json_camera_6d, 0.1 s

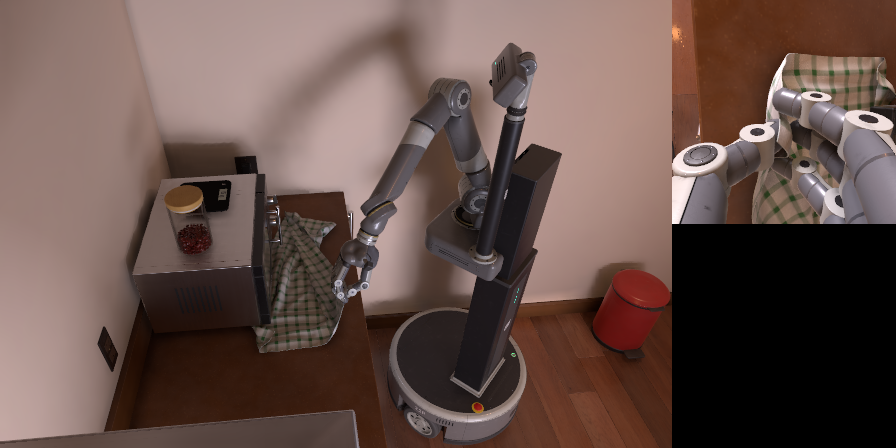R 24 204 1518, -35 89 29, -93 -28 -25, 0, tips 0 -7 175, 30 -1 176, 0 14 180, -30 -2 176. Camera 2166, -1 -77 -64
{"arm": {"position": [0.024, 0.204, 1.518], "rotation": [0.143, 0.361, -0.922, -0.926, -0.280, -0.253], "gripper": 0.000, "thumb": [0.000, -0.007, 0.175], "index": [0.030, -0.001, 0.176], "middle": [0.000, 0.014, 0.180], "ring": [-0.030, -0.002, 0.176]}}

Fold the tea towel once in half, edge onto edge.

{"arm": {"position": [0.004, 0.212, 1.520], "rotation": [0.144, 0.281, -0.949, -0.948, -0.236, -0.213], "gripper": 0.000, "thumb": [0.000, 0.000, 0.172], "index": [0.030, -0.001, 0.175], "middle": [0.000, 0.002, 0.176], "ring": [-0.030, -0.002, 0.176]}}
